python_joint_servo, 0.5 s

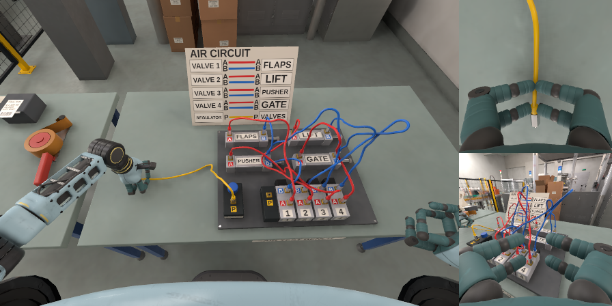R joints -43 109 -54 107 74 92 85, 285 -427 1057, 89 45 -10, 45 -89 -1, 26, tips 19 -21 109, 19 21 109, -19 21 109, -19 -21 109. L joints 19 44 -38 82 53 -68 22, 456 303 836, 8 -12 -99, -100 -5 -8, 0, tips 19 7 108, 19 -8 109, -19 -12 108, -19 9 106. Torso joints 853. Base. Head 0 57. Camera 122 -1 1540, 54 0 -84, 0 -100 0
right.servo_j([-0.746, 1.906, -0.948, 1.865, 1.298, 1.604, 1.490])
right.gripper.move(0.026)
right.move_thumb(0.019, -0.021, 0.109)
right.move_index(0.019, 0.021, 0.109)
right.move_middle(-0.019, 0.021, 0.109)
right.move_ring(-0.019, -0.021, 0.109)
left.servo_j([0.326, 0.767, -0.671, 1.429, 0.918, -1.193, 0.386])
left.gripper.move(0.000)
left.move_thumb(0.019, 0.007, 0.108)
left.move_index(0.019, -0.008, 0.109)
left.move_middle(-0.019, -0.012, 0.108)
left.move_ring(-0.019, 0.009, 0.106)
torso.move(0.853)
base.move(0.000, 0.000, 0.000)
head.move(0.000, 0.997)

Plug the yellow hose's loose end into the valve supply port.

right.move_index(0.019, 0.020, 0.109)
left.servo_j([0.147, 0.934, -0.357, 1.558, 1.498, -1.219, 0.227])
left.move_thumb(0.019, -0.002, 0.102)
left.move_index(0.019, 0.005, 0.098)
left.move_middle(-0.019, -0.001, 0.099)
left.move_ring(-0.019, 0.000, 0.100)
head.move(-0.002, 0.996)
